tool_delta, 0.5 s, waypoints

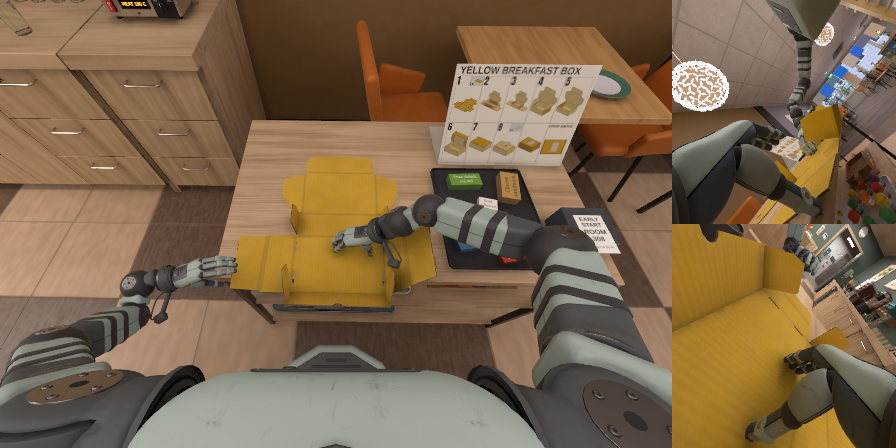R 48 713 325, -3 100 1, -99 -3 16, 81, tips 13 -10 103, 18 89 104, 3 90 105, -10 90 102. L -280 677 237, 78 60 17, -58 80 -13, 81, tips 13 10 103, 18 -89 104, 3 -89 105, -11 -90 102. Base. Head 0 60. Camera 1466, 0 87 50, 100 0 0

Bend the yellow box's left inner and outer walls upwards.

R501497510502501502491t500504501i500500500m496499502r500500500 L500537525505500499499t500500500i500500500r500500500 B500500500
